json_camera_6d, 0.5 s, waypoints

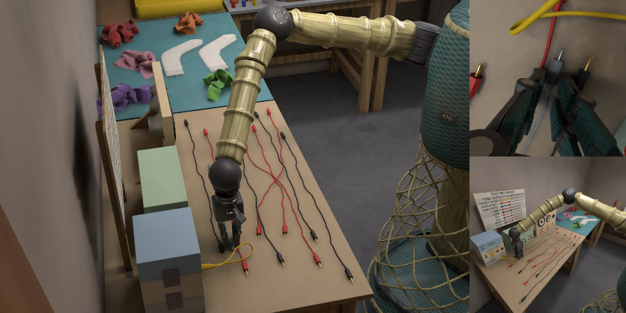R -12 229 1660, 6 79 61, -97 18 -14, 19. Base. Camera 1193, -3 -81 -59
{"arm": {"position": [-0.012, 0.229, 1.660], "rotation": [0.219, 0.590, -0.777, -0.974, 0.178, -0.139], "gripper": 0.019}, "base": [0.000, 0.000, 0.000]}

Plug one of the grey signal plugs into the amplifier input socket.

{"arm": {"position": [-0.012, 0.236, 1.666], "rotation": [0.218, 0.588, -0.779, -0.974, 0.176, -0.140], "gripper": 0.000}, "base": [0.000, 0.000, 0.000]}
